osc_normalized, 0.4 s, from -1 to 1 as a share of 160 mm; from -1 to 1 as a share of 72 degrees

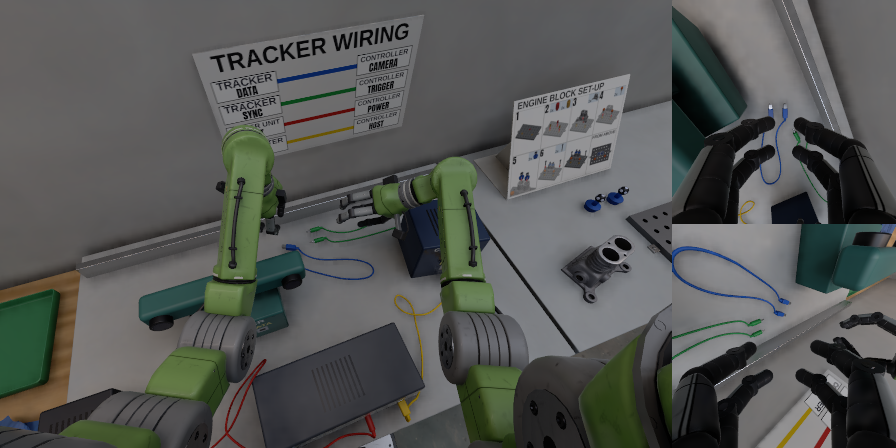R 567 -95 1040, 24 71 -66, -25 71 66, 59, tips 18 -38 147, 18 38 147, -18 21 147, -18 -21 147. L 570 96 1046, 18 1 -98, 95 -26 18, 20, tips 18 18 146, 18 -18 147, -18 -18 146, -18 18 147. Base. Head -6 55. Camera 106 -9 1670, 57 -6 -82, -11 -99 0

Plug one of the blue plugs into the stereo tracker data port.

[0.000, 0.000, 0.000, 0.000, 0.000, 0.000, 0.05, 0.000, 0.000, 0.000, 0.000, 0.000, 0.000, 0.000, 0.000, 0.000, 0.000, 0.000, 0.000, -0.005, 0.035, -0.623, -0.008, 0.114, 0.027, 0.69, 0.000, 0.000, 0.000, 0.000, 0.000, 0.000, 0.000, 0.000, 0.000, 0.000, 0.000, 0.000, 0.000, 0.000, 0.000, 0.000, 0.000]
